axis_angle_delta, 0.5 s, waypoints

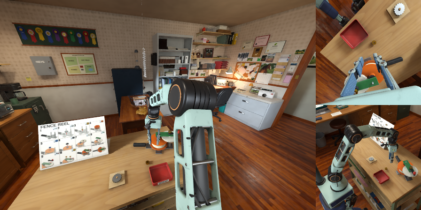R 524 -102 185, 0 0 -100, 51 86 0, 38. Camera 5 98 683, 84 -37 -39, -40 -92 0

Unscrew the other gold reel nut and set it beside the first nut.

position: 1.6 -4.3 2.2; rotation: 0.01 0.00 -1.00 33.9
